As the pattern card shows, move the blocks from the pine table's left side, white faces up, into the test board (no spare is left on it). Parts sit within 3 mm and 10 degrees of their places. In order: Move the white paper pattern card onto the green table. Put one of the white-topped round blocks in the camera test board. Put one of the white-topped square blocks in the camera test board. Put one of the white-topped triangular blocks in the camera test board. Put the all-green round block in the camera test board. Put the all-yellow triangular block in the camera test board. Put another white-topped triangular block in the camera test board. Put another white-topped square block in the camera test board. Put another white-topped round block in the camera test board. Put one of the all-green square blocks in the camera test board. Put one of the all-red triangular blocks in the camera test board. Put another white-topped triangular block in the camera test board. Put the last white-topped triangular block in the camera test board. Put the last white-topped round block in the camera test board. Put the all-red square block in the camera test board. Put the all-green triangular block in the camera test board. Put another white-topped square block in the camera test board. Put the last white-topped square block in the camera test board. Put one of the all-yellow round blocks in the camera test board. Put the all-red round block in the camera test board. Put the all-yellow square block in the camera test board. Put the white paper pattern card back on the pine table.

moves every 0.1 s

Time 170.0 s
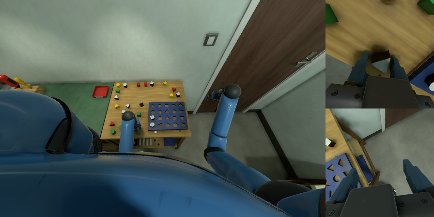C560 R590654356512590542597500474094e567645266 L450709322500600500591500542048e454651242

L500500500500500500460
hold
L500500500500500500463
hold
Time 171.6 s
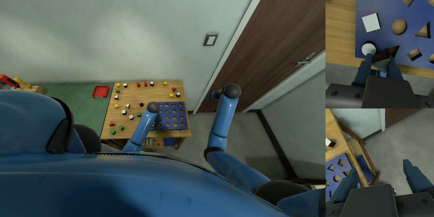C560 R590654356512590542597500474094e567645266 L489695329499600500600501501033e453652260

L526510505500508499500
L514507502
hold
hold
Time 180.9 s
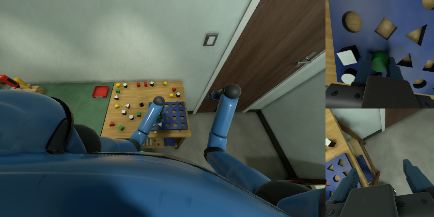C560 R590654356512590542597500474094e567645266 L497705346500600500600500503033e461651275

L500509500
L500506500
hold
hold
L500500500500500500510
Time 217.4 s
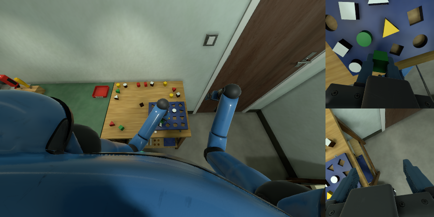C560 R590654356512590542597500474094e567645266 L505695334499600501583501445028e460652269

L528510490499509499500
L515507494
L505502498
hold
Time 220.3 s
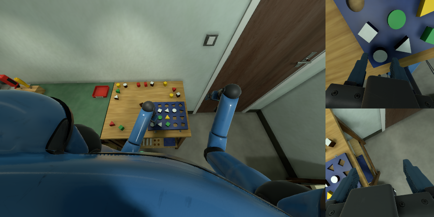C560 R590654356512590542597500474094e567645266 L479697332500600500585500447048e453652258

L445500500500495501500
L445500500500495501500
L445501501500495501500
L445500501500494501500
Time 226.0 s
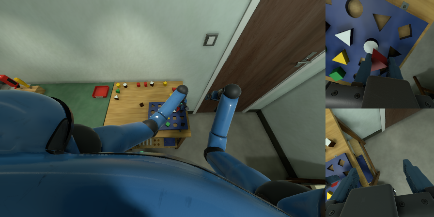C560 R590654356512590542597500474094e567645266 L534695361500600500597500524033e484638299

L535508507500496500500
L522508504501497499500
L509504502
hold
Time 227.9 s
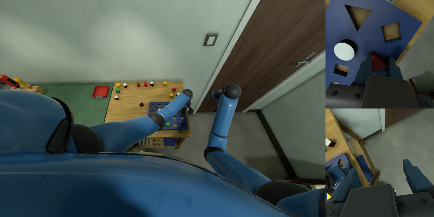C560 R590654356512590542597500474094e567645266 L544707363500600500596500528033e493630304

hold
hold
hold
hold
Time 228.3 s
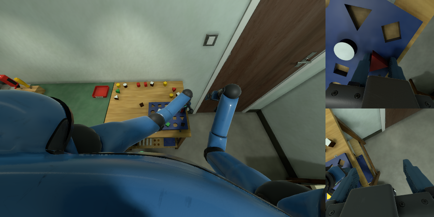C560 R590654356512590542597500474094e567645266 L544707363500600500596500528040e493630304

L500491500
L499475501
L489467502
L472471505500498500500
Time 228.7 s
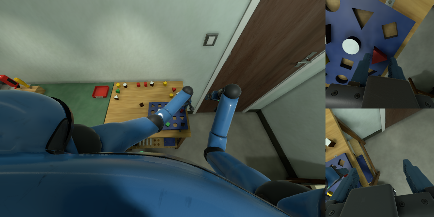C560 R590654356512590542597500474094e566645266 L542698364500600501596500528040e490633303

L459480508500496500500
L452491510499496500500
L449499510499496501511
L449501510500496501500
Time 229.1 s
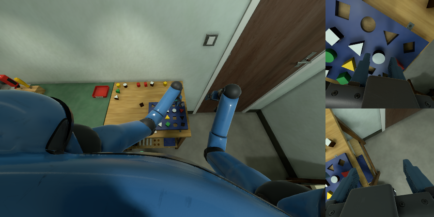C560 R590654356512590542597500474094e567645266 L525693367501600500594499533040e479639300

L450501511500496500500
L450500510500496500500
L450500510500496501500
L450500510500496501500
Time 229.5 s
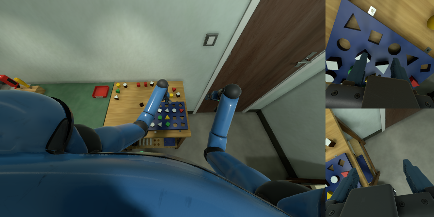C560 R590654356512590542597500474094e567645266 L503693372501600501592499539051e469642299

L450500510500496501500
L450500510500496500500
L451499511500496500500
L451500510500496501500
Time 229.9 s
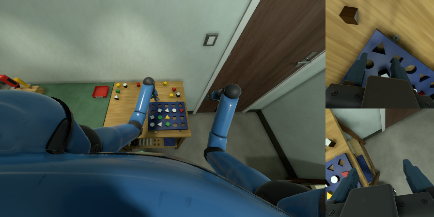C560 R590654356512590542597500474094e567645266 L478693377501600500589499545051e461643299

L451501510500496501500
L451502510500496500500
L459508509500496500500
L474518505
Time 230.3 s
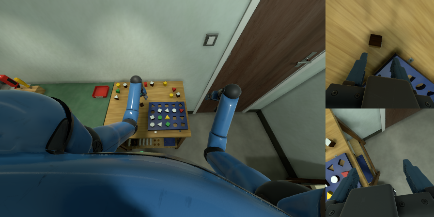C560 R590654356512590542597500474094e567645266 L457695382501600500586499551051e455642302

L488519502
hold
L500501500
hold
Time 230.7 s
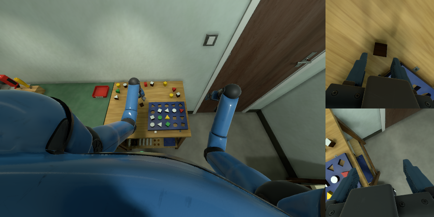C560 R590654355512590542597500474094e567645266 L454700382500600500586500551051e453642302

hold
L501502500
L501505500500501500500
L501508500
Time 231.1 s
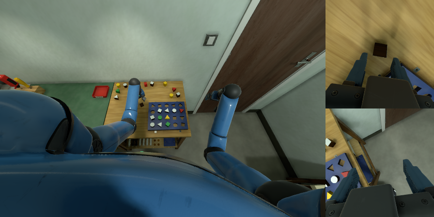C560 R590654356512590542597500474094e567645266 L454701382500600500586500551051e454642302

L500510500
L500512500
L500512500
L500510500
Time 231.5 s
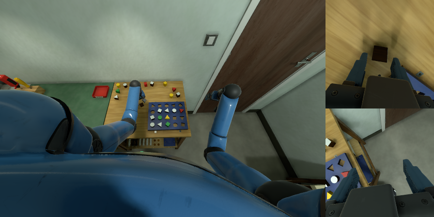C560 R590654356512590542597500474094e567645266 L454707382500600500586500550051e454642303

L500508500
L500505500
hold
hold
L500500500500500500460
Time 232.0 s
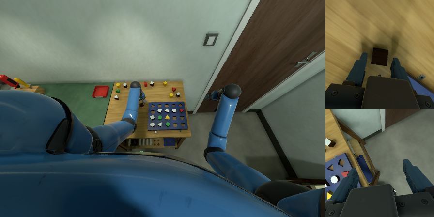C560 R590654356512590542597500474094e567645266 L454709382500600500586500550051e454641303

L500500500500500500460
L500499500500500500460
L500499500500500500460
L500500500500500500467
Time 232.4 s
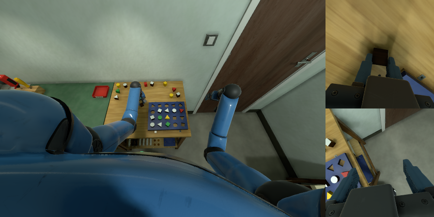C560 R590654356512590542597500474094e567645266 L454709382500600500586500550032e454641303

hold
L500499500
L500494500
L500488499501500500500
L500485498502500497500
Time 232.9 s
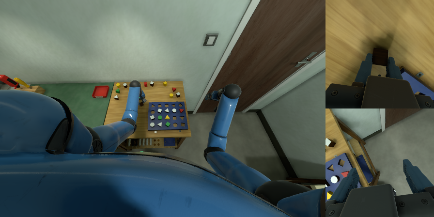C560 R590654355512590542597500474094e567645266 L454706382500600501586499550032e454642302

L499486496503500494500
L498491494506500490500
L498497493508500486500
L499499493509499485500
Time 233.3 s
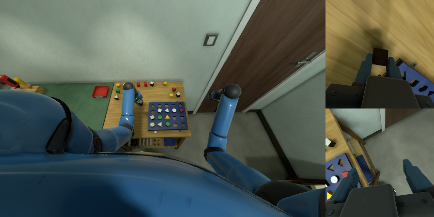C560 R590654356512590542597500474094e567645266 L453702380518598511584479549032e451645295

L499499493509499485500
L498499492509500485500
L498498492509500484500
L499498492509500484500
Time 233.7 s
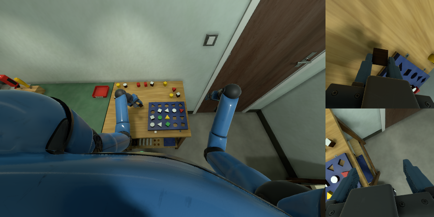C560 R590654356512590542597500474094e567645266 L453702377541588524576453545032e448648286

L498497493509500485500
L498497493509499485500
L498498492509499485500
L498498492509500485500
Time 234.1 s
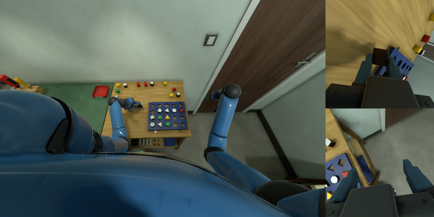C560 R590654356512590542597500474094e567645266 L452701373559572536562431537032e446650279

L498498491509500485500
L497499492509500485500
L497500492509500486500
L497504493507500488500
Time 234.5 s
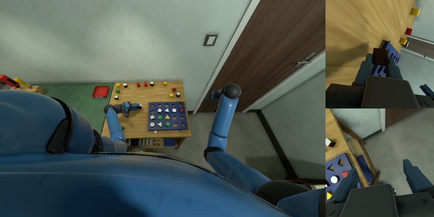C560 R590654356512590542597500474094e567645266 L451701370573552545544414527032e445651275

L498507495505500492500
L499505498502500496500
hold
hold
hold
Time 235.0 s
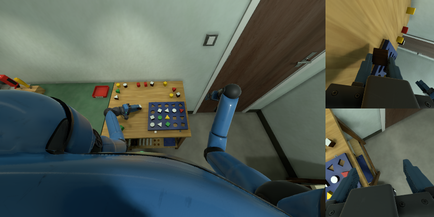C560 R590654356512590542597500474094e567645266 L450702369576546546539411524032e444650276

L500504500
L500508499500499500500
L500509500
L500508500
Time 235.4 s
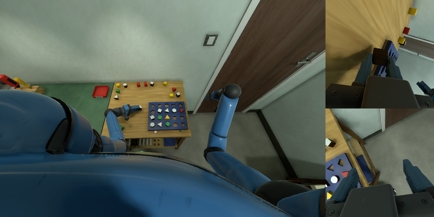C560 R590654356512590542597500474094e567645266 L450705369575546547539411525032e444650277

L500507500
L500505500500500500510
L500502500500500500505
hold
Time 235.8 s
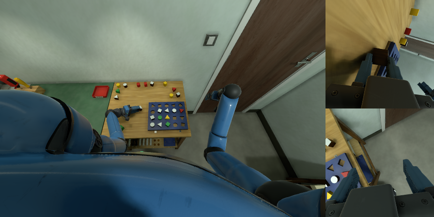C560 R590654356512590542597500474094e567645266 L450707369576546547539411524037e443650278

hold
hold
hold
hold
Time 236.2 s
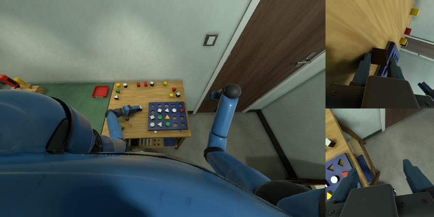C560 R590654356512590542597500474094e567645266 L450707369575546547539411524037e443650277

L498498498
L496497496
L495497496
L494496497
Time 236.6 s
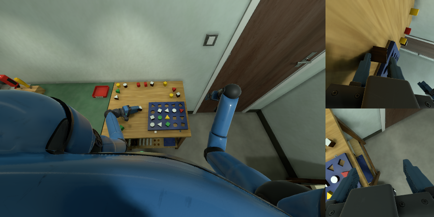C560 R590654356512590542597500474094e567645266 L449707368575546547539411524037e443650277

L493495496
L492494495
L491489495
L491482495
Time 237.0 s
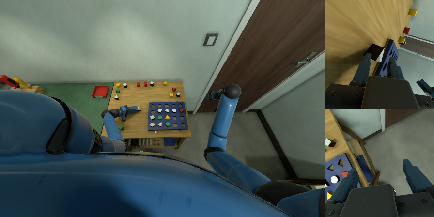C560 R590654356512590542597500474094e567645266 L445703366575546547539411525037e443650275

L493472495
L496467496
L499478498
L500493500
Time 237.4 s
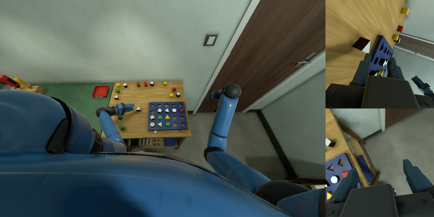C560 R590654356512590542597500474094e567645266 L443692364575546547539411525037e444651273

hold
hold
hold
hold
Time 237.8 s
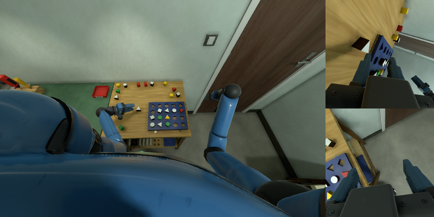C560 R590654355512590542597500474094e567645266 L443692364575546547539411525037e444651272

L501501501498500505511
L503502502494500510500
L504503502492500512500
L504504502491500514500
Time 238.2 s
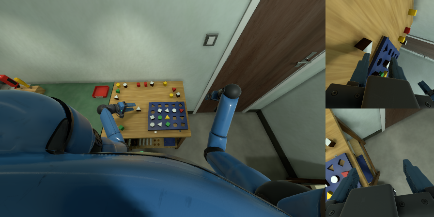C560 R590654356512590542597500474094e567645266 L444693365570556544548417530042e446651272

L504504502491500514500
L504503501491500514500
L503503501491500515500
L503503502491500515500
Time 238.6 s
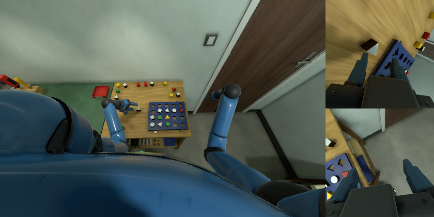C560 R590654356512590542597500474094e567645266 L446695366553578533566437541048e447651273

L503503502491500514500
L502502502491500514500
L502502502492500514500
L503502501491500514500
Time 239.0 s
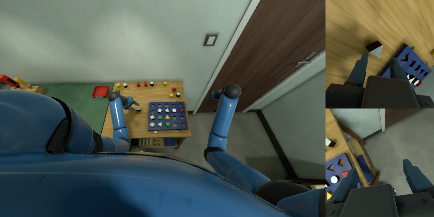C560 R590654356512590542597500474094e567645266 L447696367534591522578460548048e448650277

L503503501491500514500
L502503502491500514500
L502504501491500515500
L502504501491500514500
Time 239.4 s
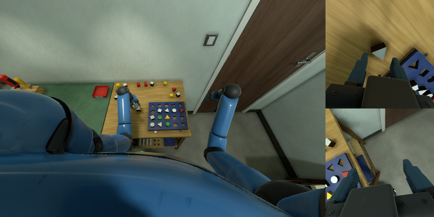C560 R590654356512590542597500474094e567645266 L448698367512599508584485552048e450649284

L502507501493500511500
L501509501495501508500
hold
L500501500500500501500
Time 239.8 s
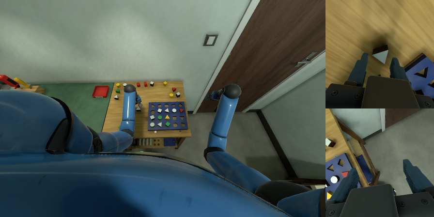C560 R590654355512590542597500474094e567645266 L448701367500600500585500552048e452648288

hold
hold
L500512499
L500523499
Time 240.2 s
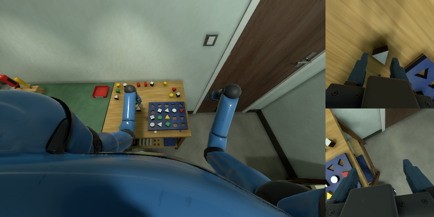C560 R590654356512590542597500474094e567645266 L448703368500600500585500553048e452648288

L500521499
L500512500
L500505500
L500501500
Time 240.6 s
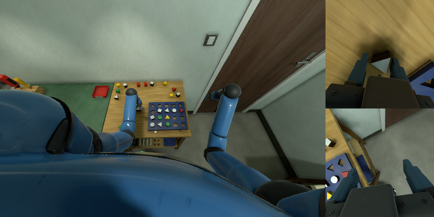C560 R590654355512590542597500474094e567645266 L448709367500600500585500553048e452648287

hold
L500500499500500500460
L500500499500500500460
L500500500500500500460
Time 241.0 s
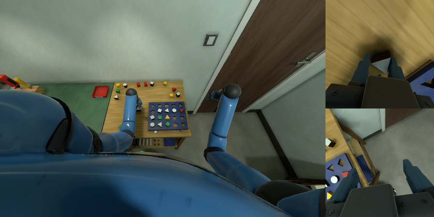C560 R590654356512590542597500474094e567645266 L448710367500600500585500553034e452648287

L500499500500500500460
hold
hold
L501497500
L505485499500501500500
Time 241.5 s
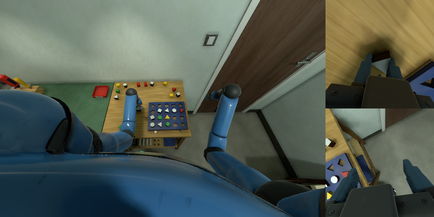C560 R590654356512590542597500474094e567645266 L448709367500600500585500553033e452648287

L510472498500504500500
L523469495500508500500
L536473492499511500500
L544483490499514500500
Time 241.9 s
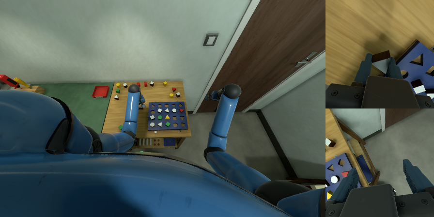C560 R590654356512590542597500474094e567645266 L458697365500600501590500543033e455648286

L548493490500515500500
L549498490500516499500
L549499490499516499500
L549500490500516500500
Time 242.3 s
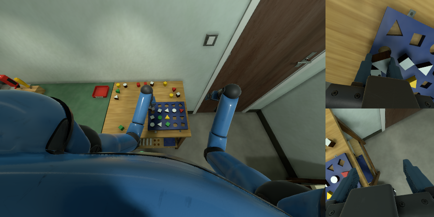C560 R590654356512590542597500474094e567645266 L480695361500600500598500520033e460649284

L549500490500516500500
L549500490500516499500
L549499490500515499500
L549499490500515499500
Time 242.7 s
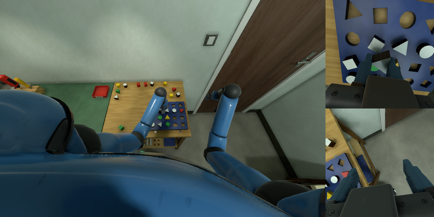C560 R590654356512590542597500474094e567645266 L499695357499600500600501498033e466648285

L549500490500516499500
L549500490500516500500
L548500490500516500500
L548500490499516499500
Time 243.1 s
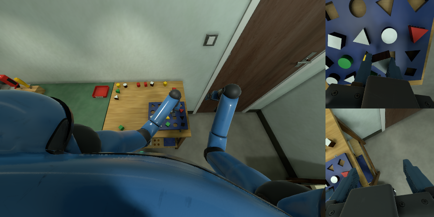C560 R590654356512590542597500474094e567645266 L524695352499600501596501471033e476645288

L547501490499515499500
L539506492500512500500
L528509494501509500500
L514506497500504499500
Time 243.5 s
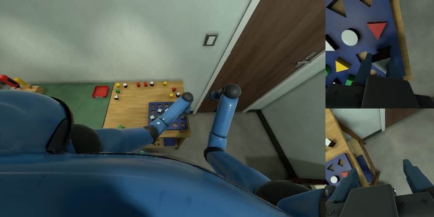C560 R590654356512590542597500474094e566645266 L541697348499600500588501453033e485641291

L503502499500501499500
hold
hold
L499508500500499500500
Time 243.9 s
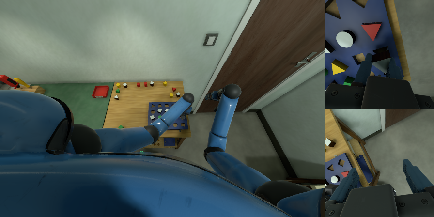C560 R590654356512590542597500474094e567645266 L542698348500600500588500452033e486640291

L499516499
L500516499499499500500
L500513500
L500511500
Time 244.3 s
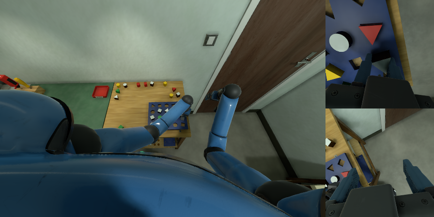C560 R590654356512590542597500474094e566645266 L542705348500600499589500454033e486640292

L500509500
L500505500
hold
hold
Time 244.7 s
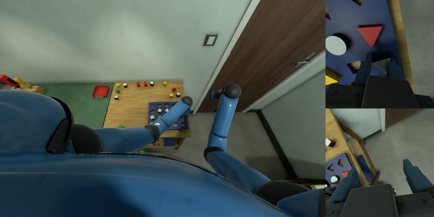C560 R590654356512590542597500474094e567645266 L542707348500600500589500454033e486640292

L500501499500500501510
L500501499500500501507
hold
hold
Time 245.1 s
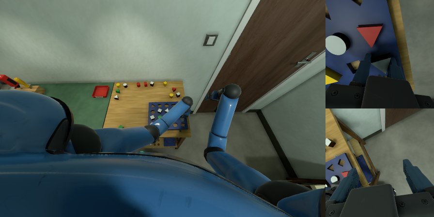C560 R590654356512590542597500474094e567645266 L542708348499600500589500454040e486640292

L499500500
hold
L500490500
L500474500
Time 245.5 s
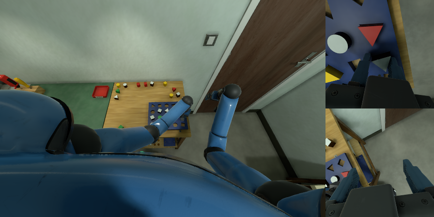C560 R590654355512590542597500474094e567645266 L542704348499600500589500454040e486640292

L489469504501501499500
L469477510502501499500
L455484515502502499500
L451486517502502499500
